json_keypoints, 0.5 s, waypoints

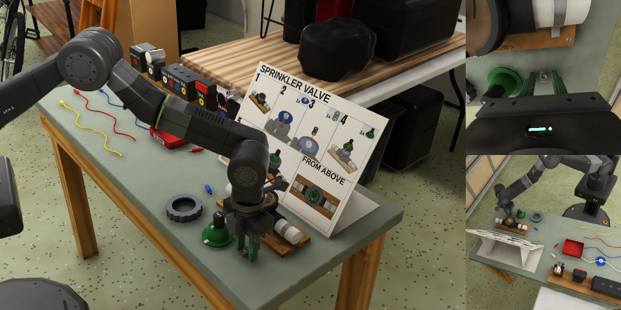R 607 -464 18, 0 0 -100, 23 -97 0, 33. Camera 245 -1141 770, 36 75 -55, 90 -44 0
{"arm": {"points": [606.6, -463.9, 138.2, 600.7, -437.8, 18.2, 612.8, -489.7, 18.1]}}

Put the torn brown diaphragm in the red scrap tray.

{"arm": {"points": [609.6, -458.7, 216.4, 603.8, -432.7, 96.4, 615.9, -484.5, 96.4]}}
